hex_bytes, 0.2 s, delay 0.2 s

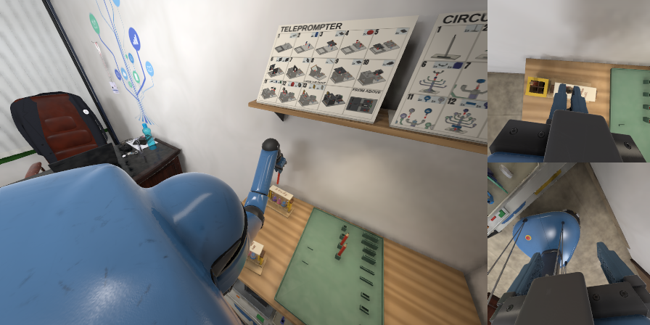R 278 762 -176, 0 100 0, 50 0 -87, 94. L 195 551 716, 33 87 37, 74 0 -67, 12. Base. Head 60 35. Camera 1610, 0 57 82, 100 0 0

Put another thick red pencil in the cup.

8008008008008008000007886347FD8107FC7E0FED800800800800800
